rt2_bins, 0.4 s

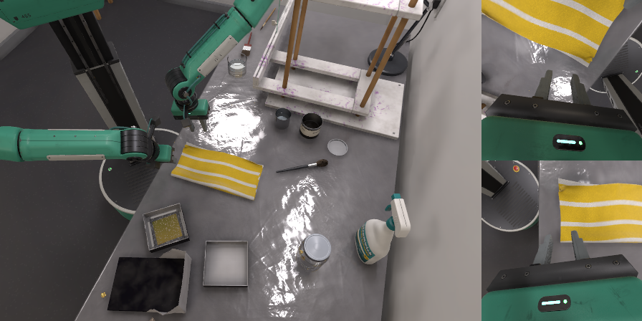R 453 116 83, -21 31 -93, 54 83 15, 35. L 391 254 107, 5 12 -99, -52 -85 -13, 35. Camera 1034 119 948, -47 21 -86, 43 90 -1

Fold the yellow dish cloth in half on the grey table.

0 138 123 113 122 159 95 175 114 92 94 117 135 89 175
